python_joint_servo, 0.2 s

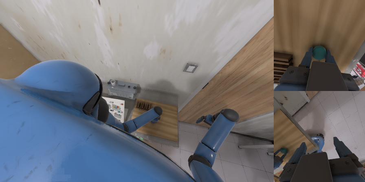R joints 4 20 92 0 -112 -4, 547 -251 216, 0 0 -100, 0 -100 0, 94. L joints -21 1 84 0 -85 -45, 410 90 32, 0 0 -100, -91 -42 0, 44. Torso joints 840. Base. Head 38 55. Camera 87 44 936, 45 35 -82, 62 -79 0
right.servo_j([0.076, 0.351, 1.597, 0.000, -1.949, -0.076])
right.gripper.move(0.094)
left.servo_j([-0.362, 0.012, 1.462, 0.001, -1.478, -0.779])
left.gripper.move(0.044)
torso.move(0.840)
base.move(0.000, 0.000, 0.000)
head.move(0.663, 0.960)

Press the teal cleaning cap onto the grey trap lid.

left.servo_j([-0.334, 0.002, 1.534, 0.001, -1.540, -0.808])
left.gripper.move(0.034)
